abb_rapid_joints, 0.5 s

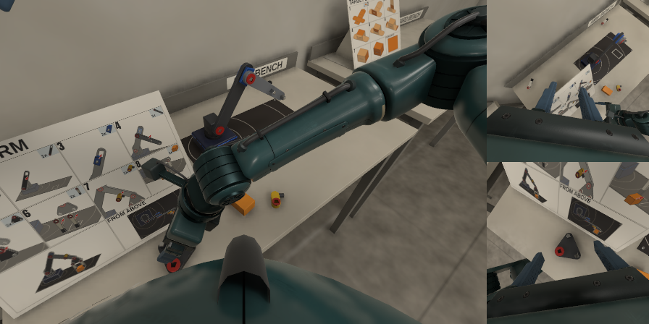R joints 99 5 -112 115 71 -41 -142, 301 131 109, 5 50 -87, 99 -14 -2, 96. L joints 148 66 -103 114 -76 92 -150, 410 289 462, 57 -5 -82, -27 -95 -14, 43. Torso joints 412. Base. Head 0 48. Camera 108 0 518, 67 0 -74, 0 -100 0
T_ROB_R: MoveAbsJ [99.1,5.4,-112.4,115.4,70.8,-40.6,-141.9], vmax, fine, tool0;
T_ROB_R: g_MoveTo 95.8;
T_ROB_L: MoveAbsJ [148.5,66.4,-102.8,114.1,-76.0,92.2,-150.4], vmax, fine, tool0;
T_ROB_L: g_MoveTo 42.8;
Set_torso [411.9];
Set_base [0.0,0.0,0.0];
Set_head [0.1,48.0];

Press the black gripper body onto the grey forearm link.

T_ROB_R: MoveAbsJ [95.7,1.7,-116.5,111.1,72.9,-36.5,-154.6], vmax, fine, tool0;
